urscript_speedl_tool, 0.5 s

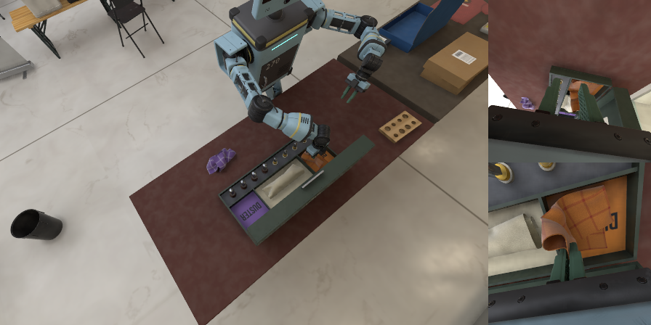R 280 1127 593, 0 100 0, 79 0 61, 3. L 472 1022 884, -39 87 -30, 61 0 -80, 30. Base. Camera 2036, -8 89 45, 100 9 0

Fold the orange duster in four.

speedl(in_tool([0.000, 0.000, 0.000, 0.00, 0.00, 0.00]), a=5) # right
rq_move(255) # right
speedl(in_tool([-0.035, 0.007, 0.045, -0.06, -0.01, -0.25]), a=5) # left
rq_move(201) # left
set_base([0.000, 0.001, 0.000])
